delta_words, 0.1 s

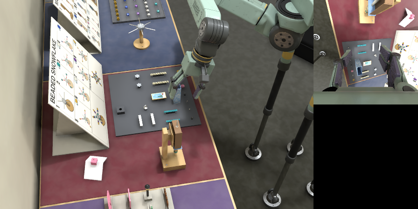R 86 934 867, -30 95 -9, -94 -31 -14, 74. Base. Camera 1110, 0 75 66, 100 0 0

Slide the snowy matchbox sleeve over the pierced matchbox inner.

R left 2 down 7 away 14 tipaway 2 ccw 9 tipright 1 B500500500
